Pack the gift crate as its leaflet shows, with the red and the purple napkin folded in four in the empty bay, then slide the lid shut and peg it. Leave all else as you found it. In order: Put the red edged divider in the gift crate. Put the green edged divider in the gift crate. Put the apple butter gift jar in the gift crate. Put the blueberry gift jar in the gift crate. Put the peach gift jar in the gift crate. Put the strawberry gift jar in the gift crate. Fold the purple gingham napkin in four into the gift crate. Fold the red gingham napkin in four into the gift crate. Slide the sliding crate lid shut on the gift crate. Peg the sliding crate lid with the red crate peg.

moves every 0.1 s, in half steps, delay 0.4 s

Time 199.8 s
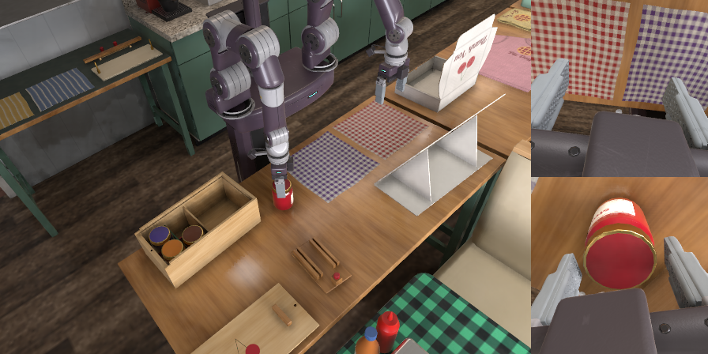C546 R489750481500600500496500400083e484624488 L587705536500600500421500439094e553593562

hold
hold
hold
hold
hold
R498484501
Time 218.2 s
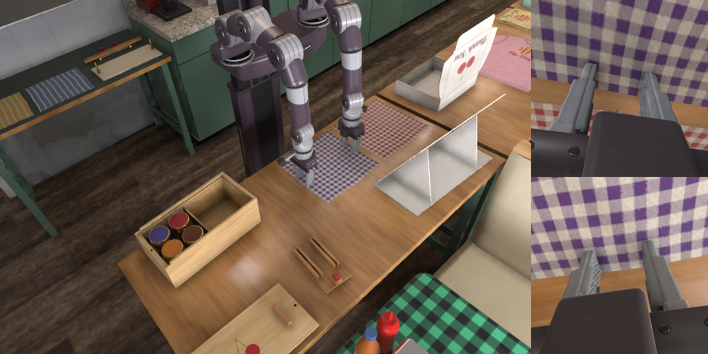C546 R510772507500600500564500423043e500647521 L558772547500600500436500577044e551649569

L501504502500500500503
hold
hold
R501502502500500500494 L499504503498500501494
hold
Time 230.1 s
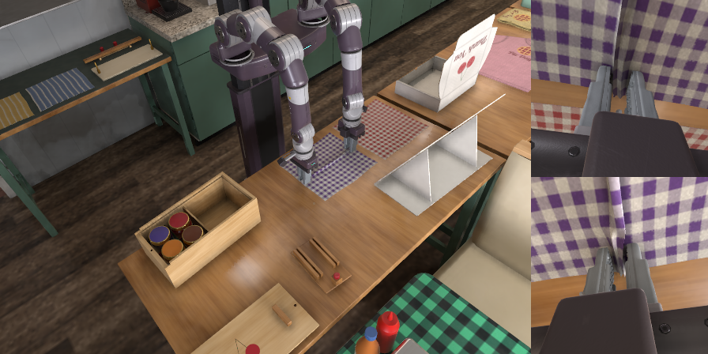C546 R510772507500600499563500423012e501647521 L558772547500600500436500577012e551649569

hold
R499504503500500500495 L499502503500500500495
hold
R499502503 L500502500
hold
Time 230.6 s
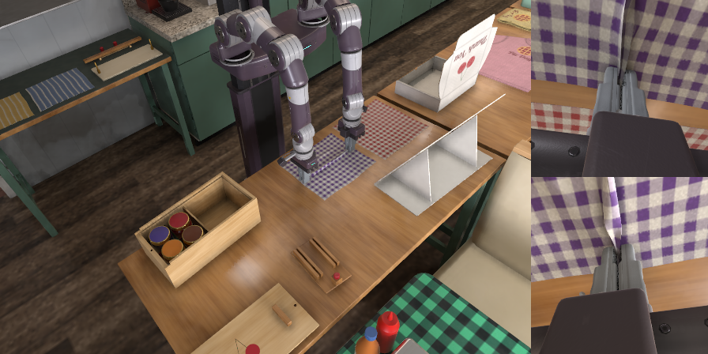C546 R510772507500600499563500423006e501647521 L558772547500600500436500577006e551649569

hold
hold
R499494503 L499494503
R499486503 L499484503
R499470503 L499470503
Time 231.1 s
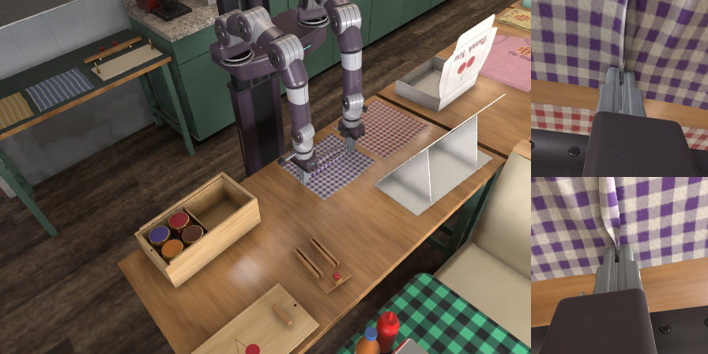C546 R510772507500600499563500423002e501647521 L558772546500600500436500577002e551649568

R499458503 L499460503
R499458503 L500456504
R501460502 L500456506
R501460502 L500456504
R500458500 L501458502
R501460502 L501460502
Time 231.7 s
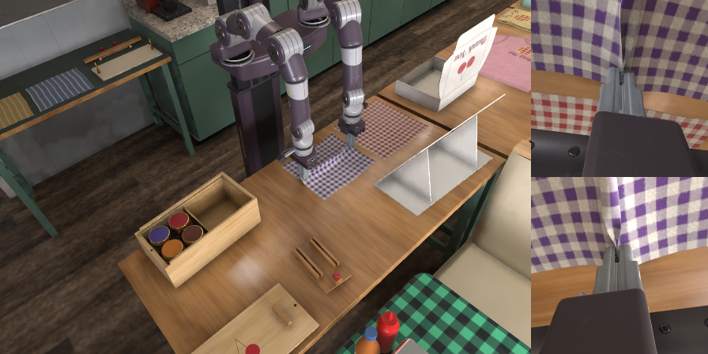C546 R510766508500600499563500423002e500639522 L558765547500600500436500577002e551641570

R501460502 L501460502
R502458499 L502458499
R504458498 L505458496
R508458492 L509460490
R512462486 L512462486
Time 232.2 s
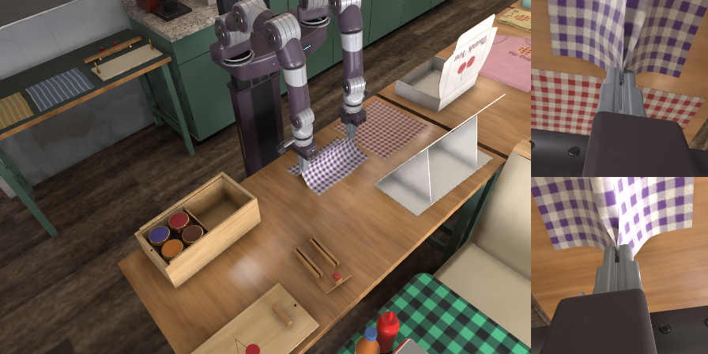C546 R510755507500600499563500423002e499629524 L558754547500600500436500577002e550630572

R515466483 L515466483
R516472482 L516474480
R519476477 L517478478
R521480474 L519482477
R523484473 L524486475
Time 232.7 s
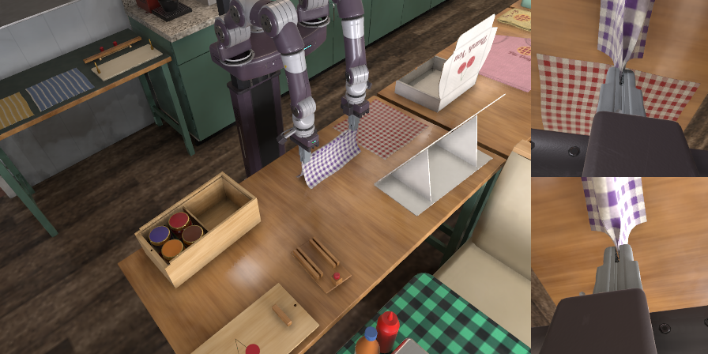C546 R512745505500600499563500423002e497622526 L560744545500600500436500577002e551624574

R524486475 L524490475
R519490479 L517494480
R512494488 L512496488
R505498496 L505496496
hold
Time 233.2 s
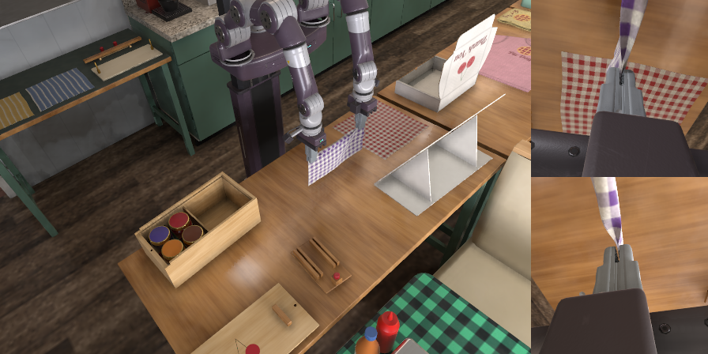C546 R518738498499600500563500423002e498621526 L566738537500600500436500577002e553623574

L499498503
hold
hold
hold
R499498503
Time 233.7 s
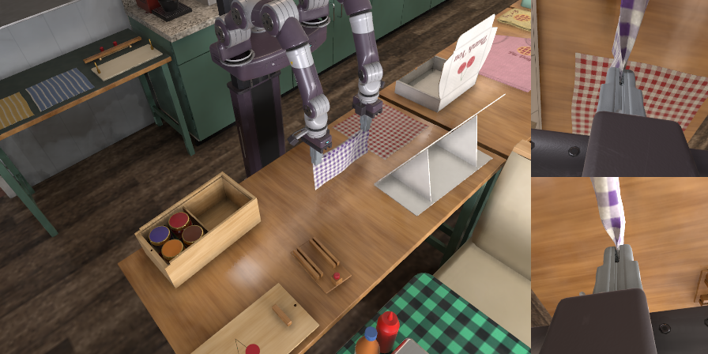C546 R520738495500600500563500423002e498621526 L568737534500600500436500577002e554624574

hold
hold
hold
hold
hold
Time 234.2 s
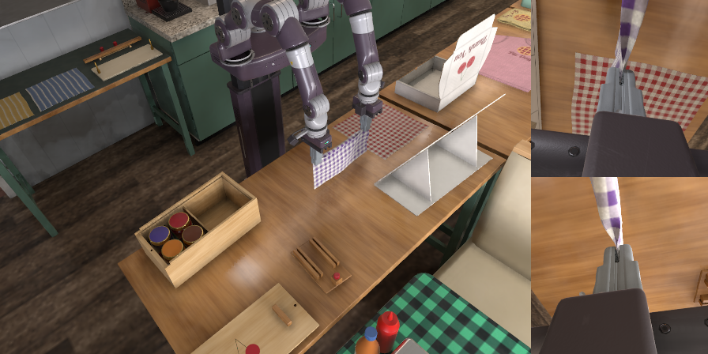C546 R520738495500600500563500423002e498621526 L568738534500600500436500577002e554624574

hold
hold
hold
hold
hold
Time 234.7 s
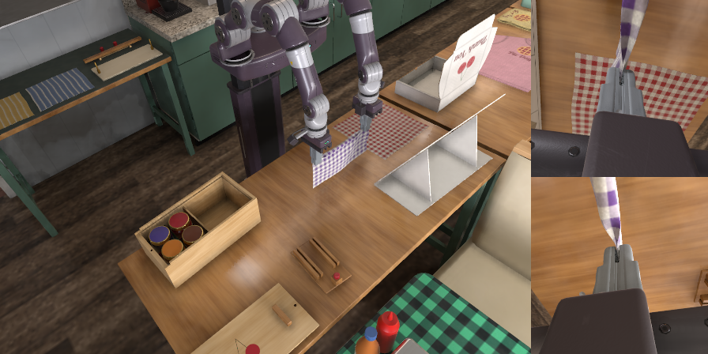C546 R520738495500600500563500423002e498621526 L568737534500600500436500577002e554624574

hold
R495504504499500498500 L496502506497502499500
R491510510 L492508512
R485518517497500497500 L485516517497500499500
R483522522495500498500 L483522520497500497500
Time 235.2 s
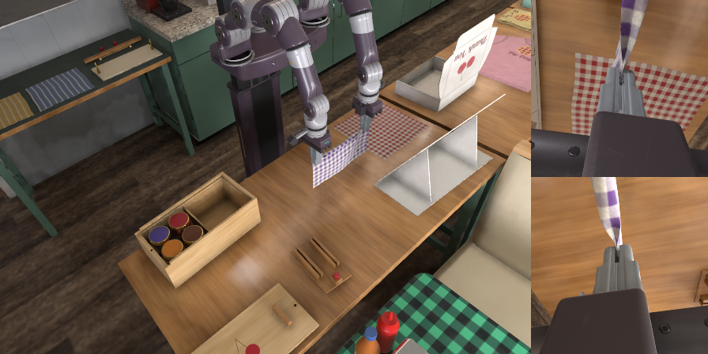C546 R520738495500600500563500423002e498621526 L568737534500600500436500577002e554624574

R482524525494500496500 L481524523496500495500
R481526527494500496500 L481526523494500496500
R480526526493500494500 L482526525493500494500
R482524525493500494500 L485526526492500492500
R481524523493500494500 L484526524491500493500
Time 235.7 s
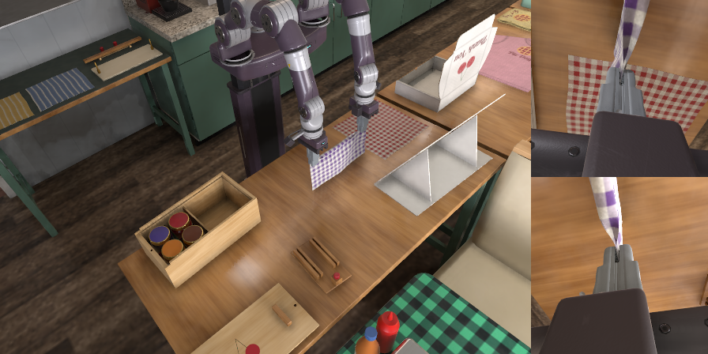C546 R518742498501600497563497423002e498622526 L565741537502600498437503577002e553625574

R481524523491500493500 L481526523491500493500
R484522524490500491500 L483524520491500493500
R485522526490498491500 L484522520491500493500
R484524524490500491500 L483524522490500491500
R483526520490500491500 L482526525490500491500
